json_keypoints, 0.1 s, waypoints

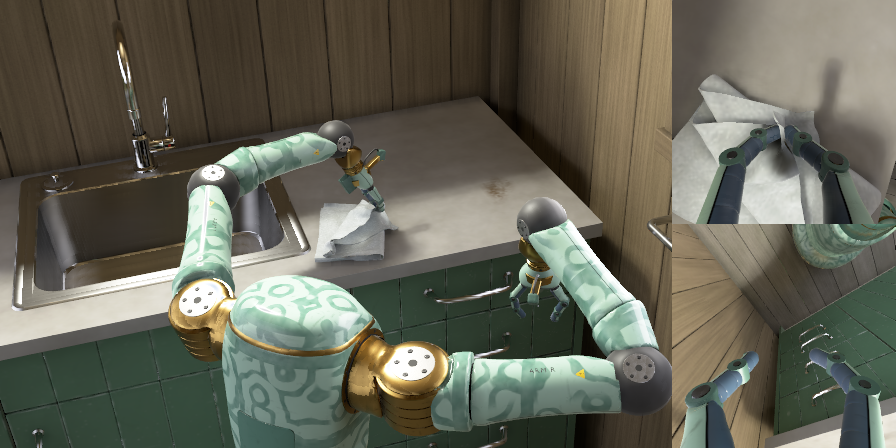R 323 -234 994, 10 3 -99, -26 96 0, 36, tips 0 -24 97, 0 23 97. L 565 167 953, 33 -28 -90, -49 -87 9, 0, tips 0 5 98, 0 -6 98. Camera -764 -604 1856, 71 47 -52, 51 -86 -7
{"right": {"points": [310.6, -237.3, 1113.0, 329.9, -261.1, 993.6, 315.2, -207.1, 993.6], "thumb": [0.0, -23.7, 96.7], "index": [0.0, 23.1, 96.6]}, "left": {"points": [526.0, 201.0, 1061.0, 560.2, 158.5, 953.6, 570.0, 175.8, 951.8], "thumb": [0.0, 4.7, 97.8], "index": [0.0, -5.7, 97.6]}}

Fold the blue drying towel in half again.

{"right": {"points": [310.7, -237.6, 1112.8, 330.0, -261.6, 993.4, 315.3, -207.3, 993.4], "thumb": [0.0, -23.2, 96.1], "index": [0.0, 23.4, 96.1]}, "left": {"points": [519.6, 235.2, 1064.7, 559.9, 178.7, 966.3, 566.1, 197.0, 960.4], "thumb": [0.0, -4.8, 93.2], "index": [0.0, 5.5, 92.5]}}
